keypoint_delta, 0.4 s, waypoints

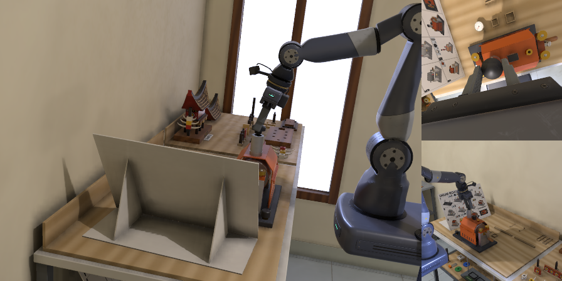R 176 354 1401, -28 96 7, 24 0 97, 40. Base. Camera 634, 3 28 96, 100 -9 0

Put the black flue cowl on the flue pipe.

R501511500501500508497500491 B500500500
